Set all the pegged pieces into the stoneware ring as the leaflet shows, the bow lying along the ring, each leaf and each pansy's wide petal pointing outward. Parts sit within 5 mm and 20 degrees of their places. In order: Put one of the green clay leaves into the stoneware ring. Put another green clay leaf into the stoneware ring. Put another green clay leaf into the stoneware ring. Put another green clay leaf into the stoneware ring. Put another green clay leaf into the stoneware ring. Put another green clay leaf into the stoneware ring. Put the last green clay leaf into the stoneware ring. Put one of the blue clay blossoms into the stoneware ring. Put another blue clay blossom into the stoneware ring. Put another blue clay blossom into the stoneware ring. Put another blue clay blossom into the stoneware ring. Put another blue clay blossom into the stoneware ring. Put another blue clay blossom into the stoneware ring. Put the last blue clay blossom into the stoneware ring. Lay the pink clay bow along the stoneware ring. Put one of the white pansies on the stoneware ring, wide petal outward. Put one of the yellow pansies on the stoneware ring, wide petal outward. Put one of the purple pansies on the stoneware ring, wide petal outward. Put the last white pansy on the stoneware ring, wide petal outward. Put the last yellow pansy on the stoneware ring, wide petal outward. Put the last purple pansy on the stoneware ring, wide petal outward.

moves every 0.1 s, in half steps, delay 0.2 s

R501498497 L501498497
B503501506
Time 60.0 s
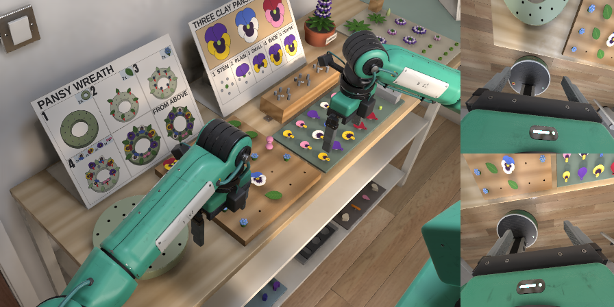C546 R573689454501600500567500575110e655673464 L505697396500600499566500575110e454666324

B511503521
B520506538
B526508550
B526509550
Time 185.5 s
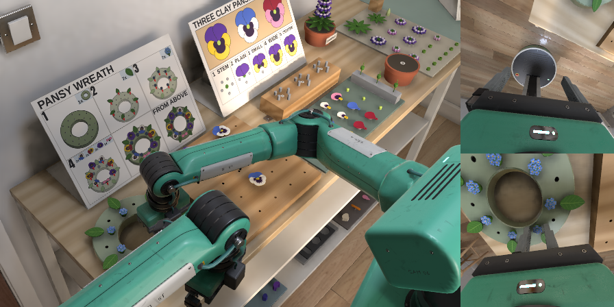C546 R475741420500600500576500565028e557694462 L503696357500600499552501585110e438657295

R558490568500520500500
R569496582500524500500
R574498591500526500500
R578498593500528500500
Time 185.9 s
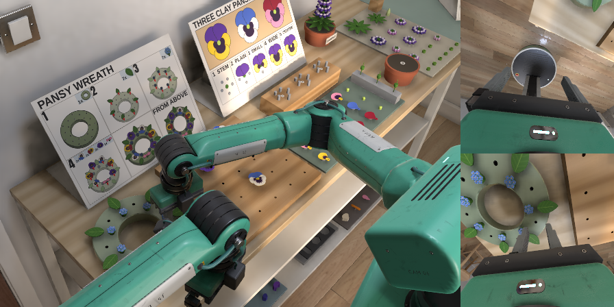C546 R483737430500600500582500558036e567692468 L503696357500600499552501585110e438657295

R577498591500528500500
R577498591502526499500
R578498593501526497500
R577498591499528498500
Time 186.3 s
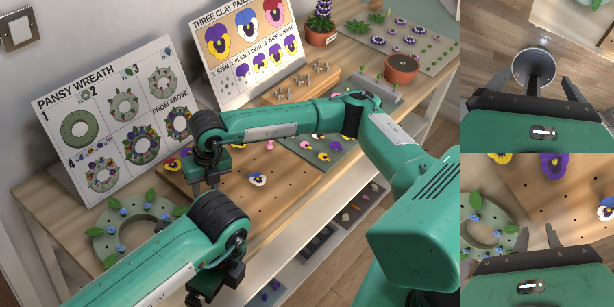C546 R499737449499600500592501540036e588689474 L504696357500600499552501585110e438657294

R578500593500528500500
R577498591500526500500
R577498591500526500500
R578500593502528499500
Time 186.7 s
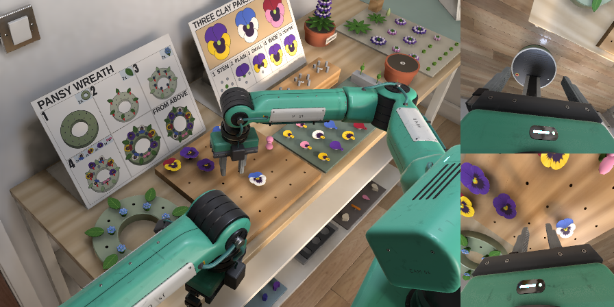C546 R515737469500600500598500521036e608684476 L504696357500600499552501585110e438657294

R574502586502526499500
R566504577500522500500
R551506560500518500500
R537506541502514499500
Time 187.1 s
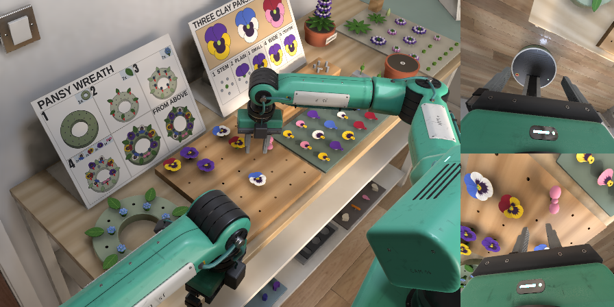C546 R531737489500600500600500502036e623678475 L504696357500600499552501585110e438657294

R521504523502508499500
R511500510
hold
hold
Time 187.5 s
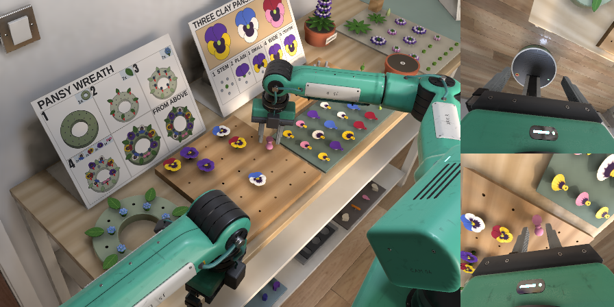C546 R539739499500600500600500492036e628676473 L504696357500600499552501585110e438657294

hold
hold
R501504497
R501510497500502500500
R501516497
